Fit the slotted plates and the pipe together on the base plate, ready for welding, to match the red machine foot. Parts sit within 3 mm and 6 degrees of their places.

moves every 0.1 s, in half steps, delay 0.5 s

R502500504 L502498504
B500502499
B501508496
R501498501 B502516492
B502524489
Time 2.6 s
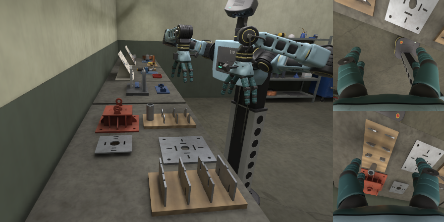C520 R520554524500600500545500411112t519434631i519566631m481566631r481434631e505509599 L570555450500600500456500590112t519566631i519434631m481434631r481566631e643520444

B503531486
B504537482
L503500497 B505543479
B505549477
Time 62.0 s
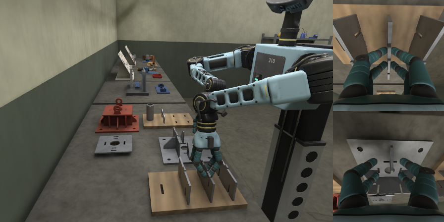C520 R539603465479598493518496402046t519469631i519531631m481531631r481469631e541543544 L533603395504598480599499514004t519511631i519490632m481491632r481510631e584519359

R412488605504502491500 L503484503
R411496606504502491500 L501464507
R410498608503502493500 L502448514
R410498608503502493500 L502440538
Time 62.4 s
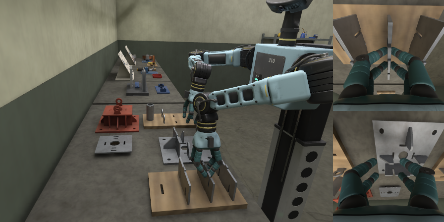C520 R526591479483598494517497401046t519469631i519531631m481531631r481469631e543535557 L533603395504598480599499514000t519509630i519493631m481493631r481509631e584519359

R410500608503504493500 L501444564
R408500607504504491500e503494503 L500462595
R409500606504504491500e493490492 L496482617e430486565
R413500601505502494500 L497494631500502500500e423490581
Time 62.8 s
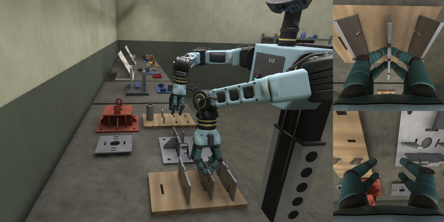C520 R510589497490599496516498401046t519469631i519531631m481531631r481469631e548532568 L533600396503598480599500514000t519509630i519493631m481493631r481509630e584518359

R423500590504502495500 L499498636e422498592
R444500569503502497500 L500498637e430504593
R463498547 L500500637e437504603
R482498525504500500500 L501510635
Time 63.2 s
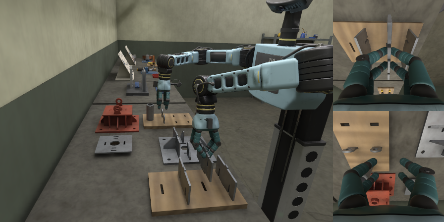C520 R493589517496600498514498401046t519469631i519531631m481531631r481469631e551532572 L533592408503598479599500514000t519509630i519493631m481493631r481509630e580515363

L499520630
R499498502502500501500 L502534615
L501542598
R503498497 L501538569
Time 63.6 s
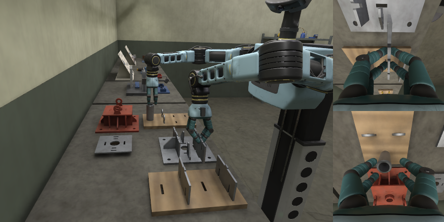C520 R480589532500600499513499401046t519469631i519531631m481531631r481469631e549530569 L532592432504598479599499513000t519509630i519493631m481493631r481509630e567514378

L501528540
L502514519
L502504505
hold
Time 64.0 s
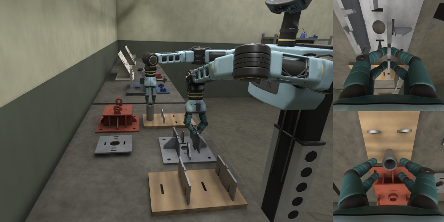C520 R478589534500600500513500401046t519469631i519531631m481531631r481469631e548531567 L531597454504598478599499513000t519509630i519493631m481493631r481509630e558517397

hold
hold
hold
R504496495 L502496496
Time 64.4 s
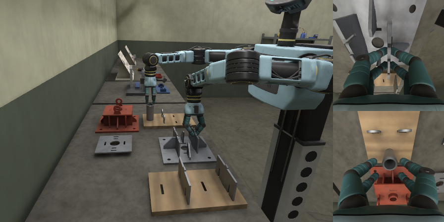C520 R478589534500600500513500401046t519469631i519531631m481531631r481469631e548531567 L531602462504598479599499513000t519509630i519493631m481493631r481509630e555522405

L503496495
R504496495
hold
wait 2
L509496500499502502500
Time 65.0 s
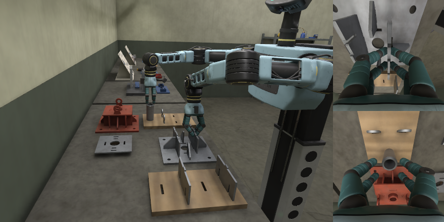C520 R478589534500600500513500401046t519469631i519531631m481531631r481469631e548531567 L531602462503598479599499513000t519509630i519493631m481493631r481509630e555522406

L516498499
L516498499
L512498499
L507498499
L504500500e499494506
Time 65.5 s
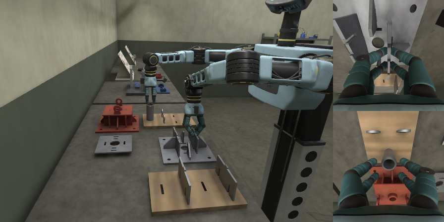C520 R478589534500600500513500401046t519469631i519531631m481531631r481469631e548531567 L531602461503598479599500513000t519509630i519493631m481493631r481509630e555522405

L503504499e499496506
L503506499e499504502
L503508497e499508502
L503508497
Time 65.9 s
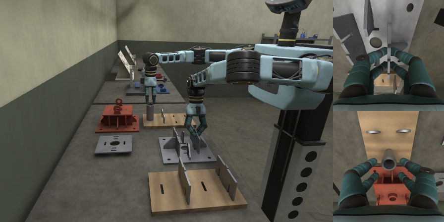C520 R479589534500600500513500401046t519469631i519531631m481531631r481469631e548531567 L533603461502598479599500512000t519509630i519493631m481493631r481509630e555522405

L503508499
L503506499t500481490i500532478m500531478
hold
hold
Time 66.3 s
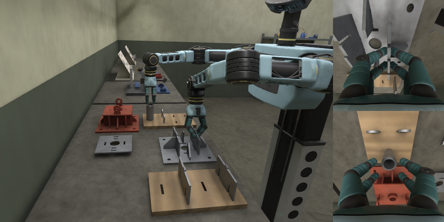C520 R478589534500600500513500401046t519469631i519531631m481531631r481469631e548530567 L533604461502598479599500512000t519509630i519493631m481493631r481509630e555522405

hold
L503502499t500485493i500526485m500525485r500475486
Lt500495498i500509496m500509496r500491496
L503500499t500501500i500499500m500499500r500501500
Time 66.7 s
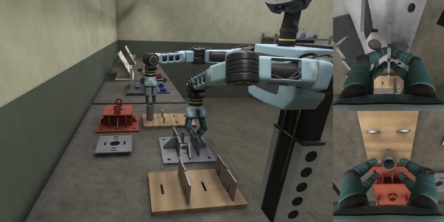C520 R479589534500600500513500401046t519469631i519531631m481531631r481469631e548531567 L533606461502598479599500512000t519509630i519493631m481493631r481509630e555523406

L503498499t500503500i500497500m500497500r500503500
L503492499t500505500i500495500m500495500r500505500
L502482496t500513500i500485499m500486499r500512500
L501462489t500510501m500487500
L498442477i500491500m500491500
L491428454i500497500m500497500r500503500
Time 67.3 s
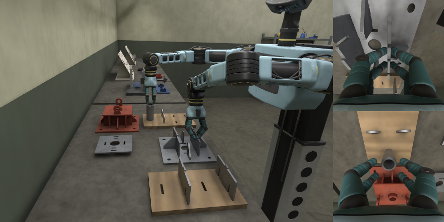C520 R479589534500600500513500401046t519469631i519531631m481531631r481469631e548531567 L533605461502598479599500513003t519510630i519491631m481491631r481510631e555523406

L485426429e521458435
L478436404500500500500e529460423
L473452386
L472470375
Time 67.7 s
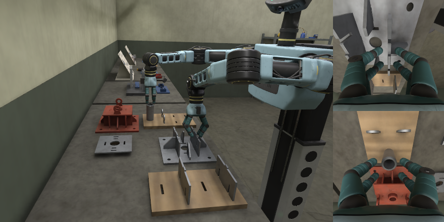C520 R479589534500600500513500401046t519469631i519531631m481531631r481469631e548531567 L533601461502598479599500512026t519521631i519479631m481479631r481520631e556521405

L470486369
L469496367498498499500
L469500367e545502432
L469506367e543504441
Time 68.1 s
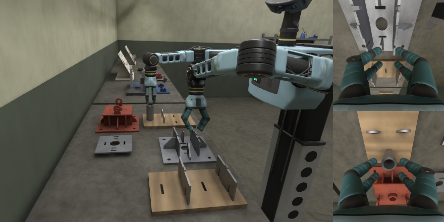C520 R479589534500600500513500401046t519469631i519531631m481531631r481469631e548531567 L530589448502598480599501512028t519522631i519478631m481478631r481522631e559514394

L470512369e539510450
L471522376e532516460
L476528390500498500500e526520468
R503498499 L481526416e516516481
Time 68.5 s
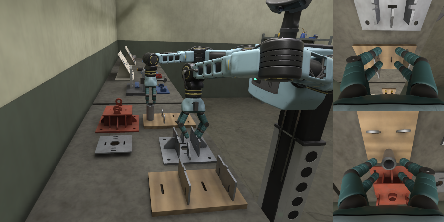C520 R479589533500600500513500401046t519469631i519531631m481531631r481469631e548531567 L524587425502598480599500513028t519522631i519478631m481478631r481522631e567513378

L489522444
L494512471
hold
hold
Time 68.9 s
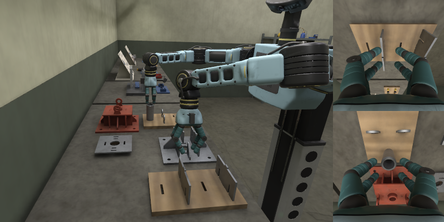C520 R479589533500600500513500401046t519469631i519531631m481531631r481469631e548530567 L518589402503598480599500513028t519522631i519478631m481478631r481522631e575514368

hold
hold
hold
hold
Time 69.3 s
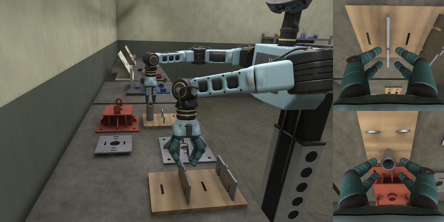C520 R479589533500600500513500401046t519469631i519531631m481531631r481469631e548531567 L516593393503598480599500514028t519522631i519478631m481478631r481522631e577517365

L504498502
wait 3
L502518501t500495500i500505500m500505500r500495500
L502534501
L503546499497500501500t500495500i500505500
L503548499t500495500i500505500m500505500r500495500
L502538501t500495500i500505500m500505500r500495500
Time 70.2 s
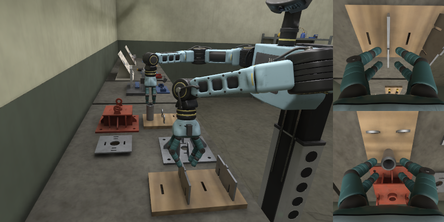C520 R479589533500600500513500401046t519469631i519531631m481531631r481469631e548531567 L516593393503598480599500514028t519522631i519478631m481478631r481522631e577517365

L502526501t500495500i500505500r500495500
L502512501t500495500i500505500m500505500r500495500
Lt500495500i500505500m500505500r500495500
Lt500495500i500505500r500495500
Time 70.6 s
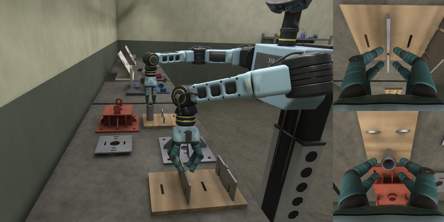C520 R479589533500600500513500401046t519469631i519531631m481531631r481469631e548531567 L516599393503598479599500514018t519517631i519482631m481483631r481518631e576519365

Lt500499500i500505500m500505500r500495500
Lt500498500i500501500m500501500r500499500
Lt500490495i500513494m500513494r500488494
Lt500482490i500525485m500525485r500476485
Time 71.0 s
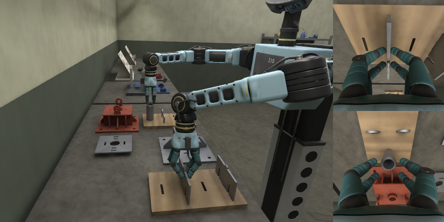C520 R479589533500600500513500401046t519469631i519531631m481531631r481469631e548531567 L516603393502598479599501514007t519511631i519488631m481488631r481512631e575521366

Lt500477486i500533478m500532478r500468478
L503492499i500532478
L502482501r500470480
L503460503500502500500
L505438513503508499500
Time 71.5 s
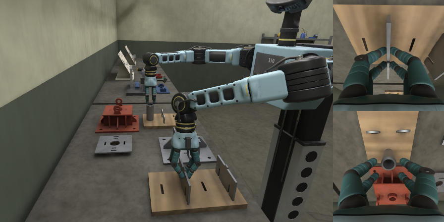C520 R479589533500600500513500401046t519469631i519531631m481531631r481469631e548531567 L516603393502598479599501514002t519509632i519490631m481490631r481509631e575521366

L506416534503520499500e503464503
L508408559505532498500e498460510
L509414586505550498500e488460521
L511432609505562498500
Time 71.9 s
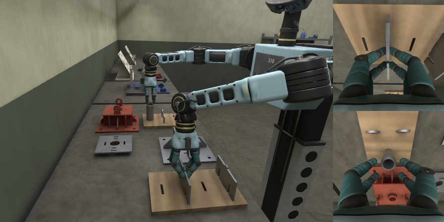C520 R478589533500600501513500401046t519469631i519531631m481531631r481469631e548531567 L516603392502598479599501514000t519507630i519491631m481492630r481507630e576521366

L514454626505572498500
L515470633505578498500
L516484637504582500500e456494557
L517492640504584502500e455494563
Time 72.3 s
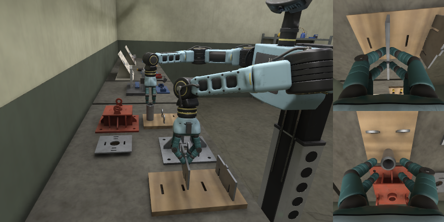C520 R479589533500600501513501401046t519469631i519531631m481531631r481469631e548530567 L516590397501598481600500503000t519507630i519491631m481492630r481507630e577516366

L517496640503584503500e454498571
L517498640503584503500e457500575
L517502640500584504500e458504582
L516506636499580506500e462510582
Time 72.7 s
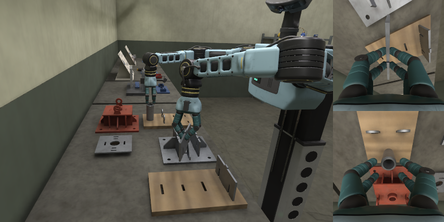C520 R479589533500600500513500401046t519469631i519531631m481531631r481469631e548530567 L518581418494599485593499462000t519507630i519491631m481492630r481507630e572512371

L516516618497570505500e468512578
L512524594497556505500e476516566
L510526560500538504500e485516542
L505520531500520504500e491516524
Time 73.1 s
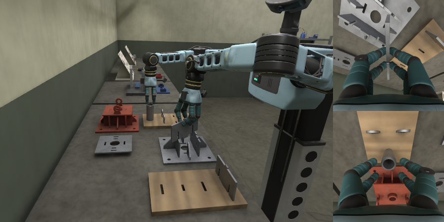C520 R479589533500600500513500401046t519469631i519531631m481531631r481469631e548530567 L520581443487599490562501421000t519507630i519491631m481492630r481507630e564511383

L506512511501508503500e496510509
Le498504504
L503498499
hold
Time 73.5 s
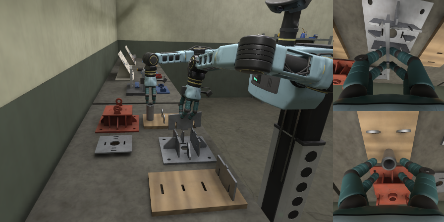C520 R479589534500600500513500401046t519469631i519531631m481531631r481469631e548530567 L522584465481598495522500402000t519507630i519491631m481492630r481507630e558512397

hold
Lt500480488
hold
L503496497
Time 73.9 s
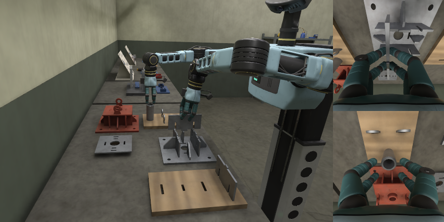C520 R479589533500600500513500401046t519469631i519531631m481531631r481469631e548530567 L522587469479598497513500401000t519507630i519491631m481492630r481507630e557514400

hold
L503496497
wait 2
L503496497502502501500
L504498495504504502500
L504502495
L503504497
L503508497502500501500
L503512499t500480489i500532477
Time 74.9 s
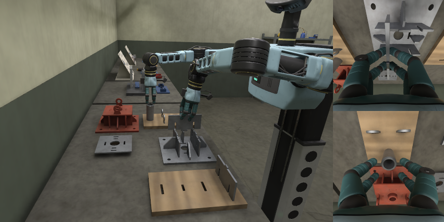C520 R479589533500600500513500401046t519469631i519531631m481531631r481469631e548530567 L522587469479598497513500401000t519507630i519491631m481492630r481507630e557514400

L503520499
L504524500
L504524502
L504522502
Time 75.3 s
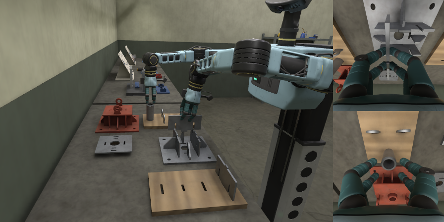C520 R479589533500600500513500401046t519469631i519531631m481531631r481469631e548530567 L522588469479598499511502401000t519507630i519491631m481492630r481507630e558515399

L502520501
L503520499
L503520499
L503520499e497510505
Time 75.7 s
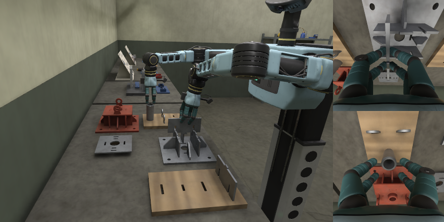C520 R479589533500600500513500401046t519469631i519531631m481531631r481469631e548530567 L522592469478598500511502401000t519507630i519492631m481492630r481507630e557517399

L503524497e497510505
L503526497e498508510
L503524497e498510510
L503516497e498514504
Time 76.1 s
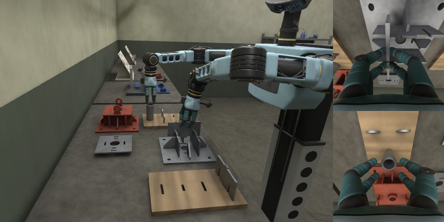C520 R479589533500600500513500401046t519469631i519531631m481531631r481469631e548530567 L522596470479598500511502401000t519507630i519492631m481492630r481507630e557519400

L503512497e497512505
L503512497
L503512497
L503508497
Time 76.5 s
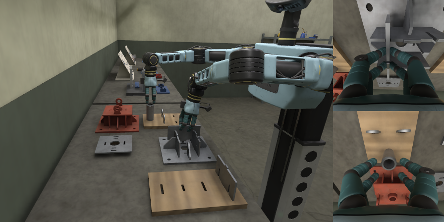C520 R479589534500600500513500401046t519469631i519531631m481531631r481469631e548530567 L522601470479598500511502401000t519507630i519492631m481492630r481507630e556521401

hold
hold
L503502499t500485492i500526484m500525485r500477486
Lt500495498i500509496m500509496r500492496
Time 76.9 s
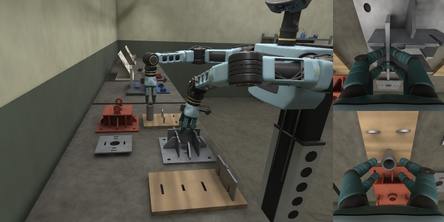C520 R479589534500600500513500401046t519469631i519531631m481531631r481469631e548530567 L522605470478598500511502401000t519507630i519492631m481492630r481507630e556523402

L503500497t500501500i500499500m500499500r500501500
L502498496t500503500i500497500m500497500r500503500
L502490496t500505500i500495500m500495500r500505500
L503480497t500514500i500487500m500487500r500514500
L506458492500504500500t500512500i500488500m500487500r500512500
L510440483499510497500t500508500i500492500m500492500r500508500
L518436457497526497500i500498500m500498500
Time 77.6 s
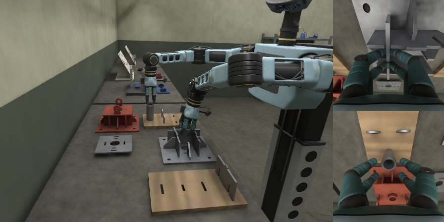C520 R479589533500600500513500401046t519469631i519531631m481531631r481469631e548530567 L522606470478598500511502401002t519508631i519490631m481491631r481509630e556523402

L528444429498542495500e530464421
L539464397496560494500
L549484375496572494500
L553496362496580494500
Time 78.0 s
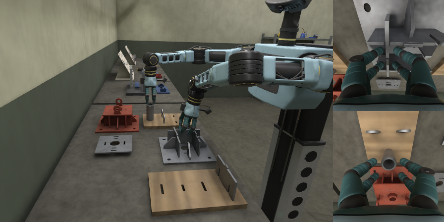C520 R479589533500600500513500401046t519469631i519531631m481531631r481469631e548530567 L523602469478598500511502401024t519520631i519480631m481480631r481519631e556522401

L555502358496584494500
L557502359498584495500e614510383
L557504359499584497500e625516397
L556502361501586498500e638522407
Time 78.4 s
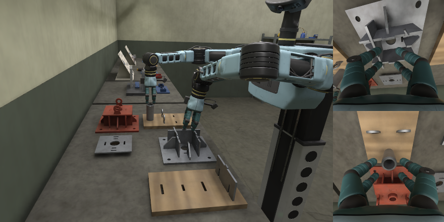C520 R479589534500600500513500401046t519469631i519531631m481531631r481469631e548530567 L527592459481598503488501401028t519522631i519478631m481478631r481522631e561515387

L555502362502584501500e639530428
L554502369504580502500e638532445
L550502382504572502500
L538502408504556502500
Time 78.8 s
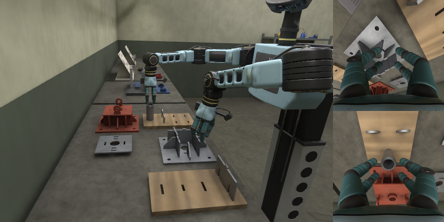C520 R479589533500600500513500401046t519469631i519531631m481531631r481469631e548530567 L536592434487599510442501419028t519522631i519478631m481478631r481522631e579516364

L528502436501540503500
L516502466500522500500
hold
L502500496498502499500
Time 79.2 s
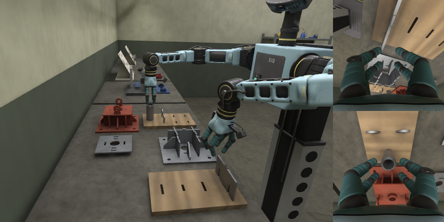C520 R479589533500600500513500401046t519469631i519531631m481531631r481469631e548530567 L545592410493598518409501458028t519522631i519478631m481478631r481522631e604521349

hold
hold
hold
hold
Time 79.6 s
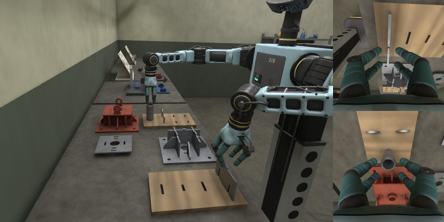C520 R479589533500600500513500401046t519469631i519531631m481531631r481469631e548530567 L551593397496598521401500485028t519522631i519478631m481478631r481522631e618525347

hold
L503500503
hold
hold
L502498501
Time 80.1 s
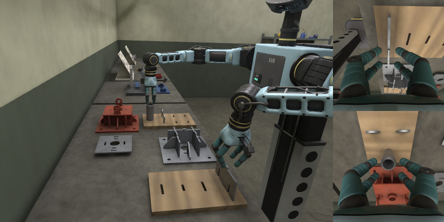C520 R479589533500600501513500401046t519469631i519531631m481531631r481469631e548530567 L551593396497598520401500486028t519522631i519478631m481478631r481522631e618525347

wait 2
L502516501t500496500i500505500m500505500r500496500
L501534503
L502546501t500496500i500505500
L502546501t500496500i500505500m500505500r500496500
L502536501t500496500i500505500m500505500
L502524501t500496500i500505500r500496500
